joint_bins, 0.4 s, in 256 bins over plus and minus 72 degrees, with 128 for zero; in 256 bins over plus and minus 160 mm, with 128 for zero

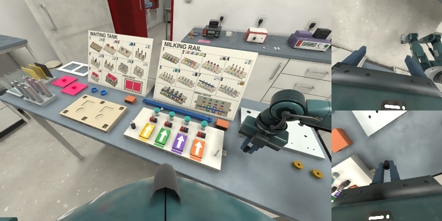R joints 80 75 -92 129 -99 83 91, 338 -293 50, 0 0 -100, -60 -80 0, 16. L joints 94 115 -72 126 -78 109 3, 217 471 206, 0 0 -100, -19 -98 0, 110. Torso joints 400. Base. Head 0 45. Camera 110 0 470, 70 0 -71, 0 -100 0

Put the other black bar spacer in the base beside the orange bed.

136 119 136 134 139 140 142 15 128 128 128 128 128 128 128 255 128 128 128 128 128 128
